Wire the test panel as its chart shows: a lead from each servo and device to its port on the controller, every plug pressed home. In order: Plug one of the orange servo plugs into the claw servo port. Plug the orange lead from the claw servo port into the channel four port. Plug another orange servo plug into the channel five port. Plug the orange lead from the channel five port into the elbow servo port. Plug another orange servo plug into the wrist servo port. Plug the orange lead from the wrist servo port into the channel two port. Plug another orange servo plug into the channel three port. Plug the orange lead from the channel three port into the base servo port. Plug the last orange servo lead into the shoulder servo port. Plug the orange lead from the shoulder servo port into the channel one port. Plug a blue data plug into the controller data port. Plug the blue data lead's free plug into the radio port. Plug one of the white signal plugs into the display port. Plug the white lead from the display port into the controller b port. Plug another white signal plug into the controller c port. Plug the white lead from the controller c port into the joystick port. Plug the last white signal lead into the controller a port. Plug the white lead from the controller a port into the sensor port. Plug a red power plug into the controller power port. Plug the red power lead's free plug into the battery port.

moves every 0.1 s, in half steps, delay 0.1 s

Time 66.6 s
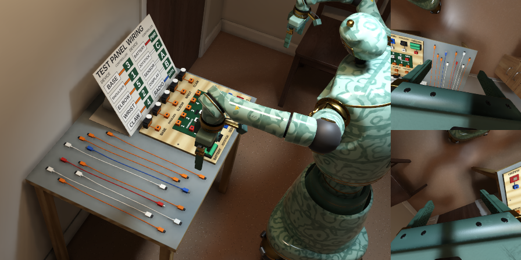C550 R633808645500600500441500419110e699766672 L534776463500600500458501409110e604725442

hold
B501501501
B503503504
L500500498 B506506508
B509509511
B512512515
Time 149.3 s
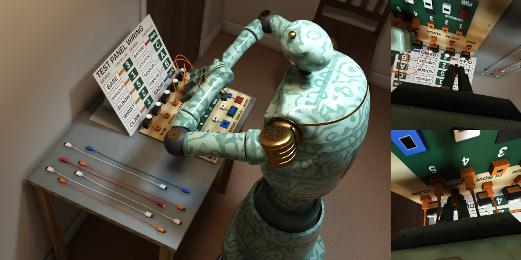C550 R521850604444579525458500409012e600781637 L518818556448582523460500408012e513789482

hold
hold
hold
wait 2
R504506502
R504500502498500498510e498490502
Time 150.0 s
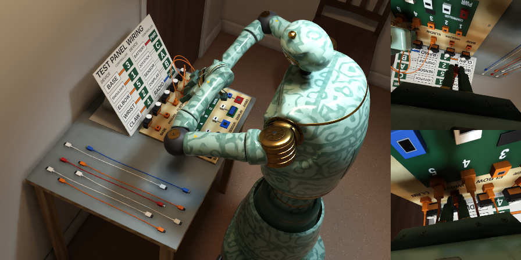C550 R520851604444579526458500409012e600782637 L518818556448582523460500408012e513789482

R504500502498500498508
R504500500500500498500
hold
hold
hold
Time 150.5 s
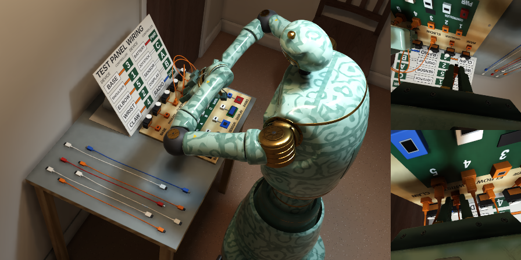C550 R521851604445580525459500409020e599781637 L518818556448582523460500408012e513789482

R502496500
R508488498
R514476494
R524452490498502496500
R530428490496502492500
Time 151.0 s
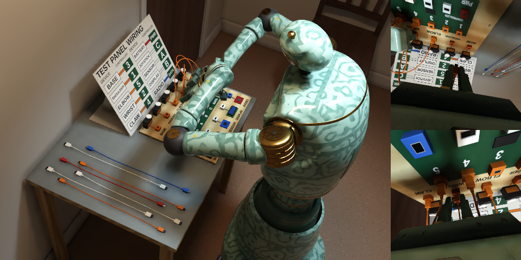C550 R523847603445580525458500409020e600780638 L518818556448582523460500408012e513789482

R530408494494500488500
R528398498494500484500e514426516
R526388500492500482500e514418512
R526386504492500482500e516420508 L504500502
R528394516492502484500 L512506514
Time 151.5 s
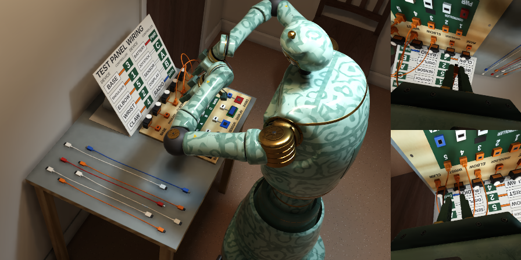C550 R531821602455587520459500409020e605764642 L518818556448582523460500408012e513789482

R530404530494502486500 L522514530
R529418542 L529530544
R527436548498500496500 L531548548
R517458536 L517570540502502502500
R510478522500500498500 L504584526
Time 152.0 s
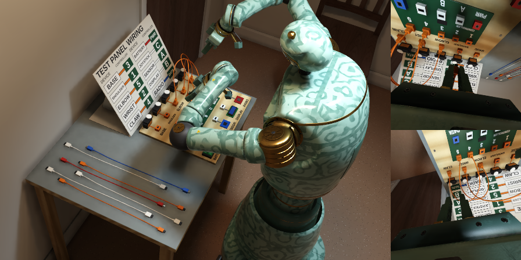C550 R538800611462591517458499409020e616751646 L524826566448583522460499408012e518792491

L494588514502502500500
R500496502 L492576506
L496556502
L500532500
L500514498
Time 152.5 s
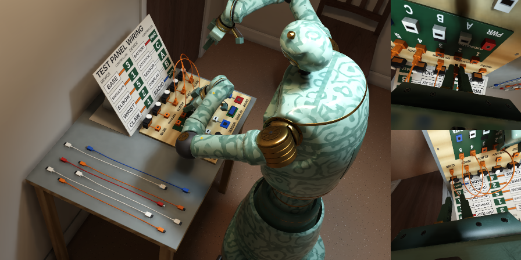C550 R539798613463591517458500409020e618750646 L523845569448582523460500408012e523803490

hold
hold
hold
L498506498
L496510498
L498510498
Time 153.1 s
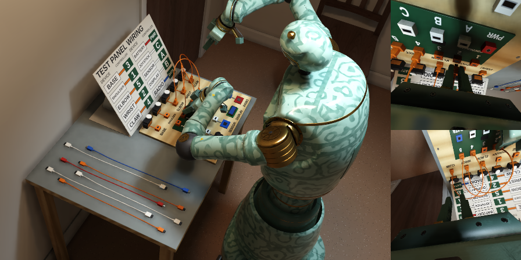C550 R539798613463591517458500409020e618750646 L522847569448582523460500408012e523804489

L500508500
L500508500
L500508500
L500508498
L500510498
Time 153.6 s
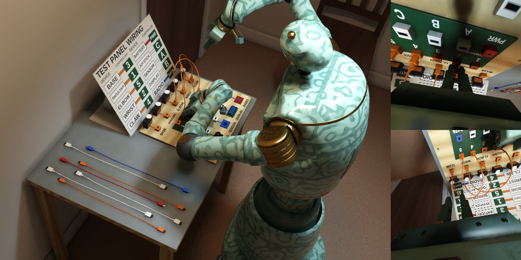C550 R539798613463591517458500409020e618750646 L522849569448582523460500408012e524805489

L500514498
L500518498
L500520498
L500516498
L500516498
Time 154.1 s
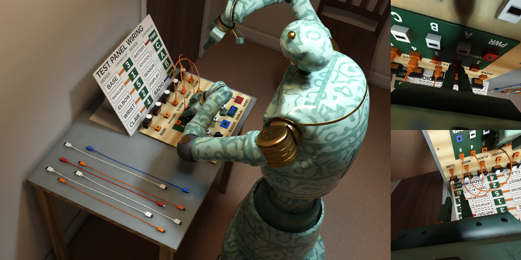C550 R539798613463591517458500409020e618750646 L522851569447581524460500408012e524806488

hold
hold
L502508498
L504502500496500496510
L506500500498500496508
hold
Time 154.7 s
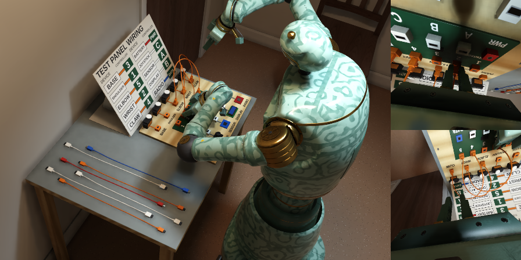C550 R539799613463591517458500409020e618750646 L523851569448582523460500408022e524806489

hold
hold
L506488496
L514474494
L522448490500500502500e496486506
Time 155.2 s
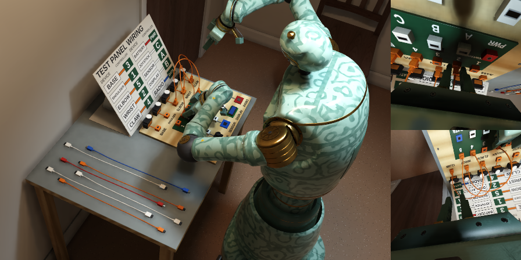C550 R539798613463591517458500409020e618750646 L523850568448582523460500408020e524806489

L526424490500500504500e492480510
L522402490502502506500e490472516
L516390494504502508500e486460522
L512380496504500510500e468416530
L510380496504500510500e454358533
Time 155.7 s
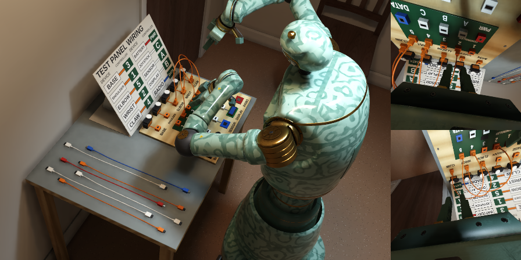C550 R539798613463591517458500409020e618750646 L528829566445580525458500409020e522800491

L508386496502500508500e458326525
L508396494502500506500e476330516
L506420494502500506500e492368508
L504448496e500412502
L502474498e502454500
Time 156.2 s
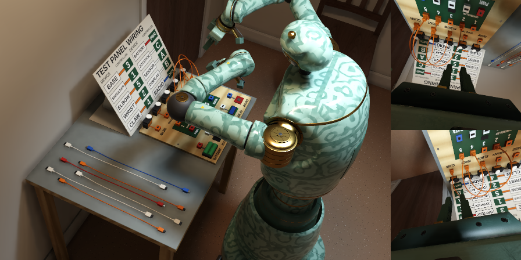C550 R539798613463591517458500409020e618750646 L531802565440574529458500409020e514762497

hold
hold
L500498500
hold
hold
B501503501
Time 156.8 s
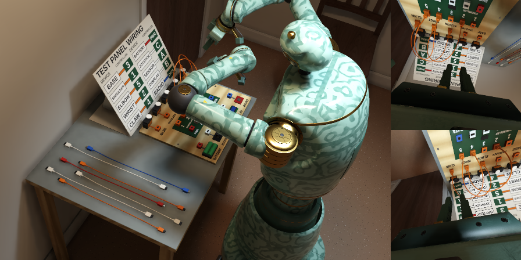C550 R539798613463591517458500409020e618750646 L531798565440574528458500409020e514756497

B503512504
B505524509
B508536515
B510546519
B511555522
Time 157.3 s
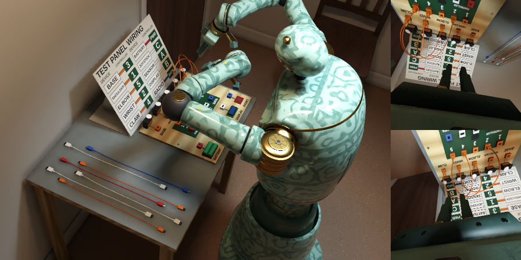C550 R530798603462591516461499408020e609750638 L524798555439574526460500408020e509756486

B512561524
B513562525
B513561524
B512556523
B511550520
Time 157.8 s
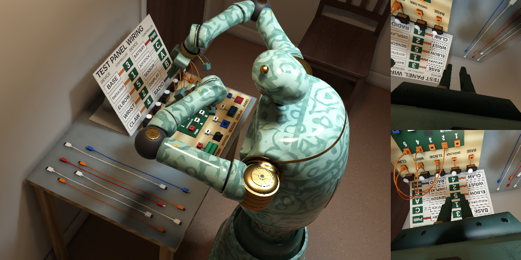C550 R503798568461591512469500405020e579750610 L500799519437574521468500405020e492756450

B509541516
B506530512
B504516507
hold
hold
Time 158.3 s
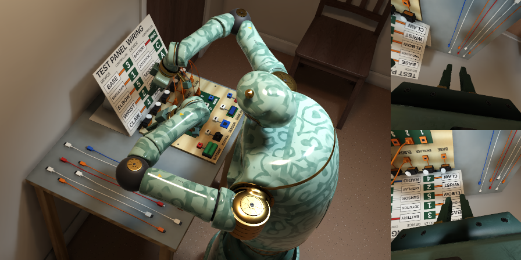C550 R488798545461591511474500403020e561750591 L488798496436574518473500404020e483756427

hold
hold
R506504484498500494500 L490504488492510502500
R512512470496502488500 L476510480482520506500
R521522444494504478500 L455520461470536512500
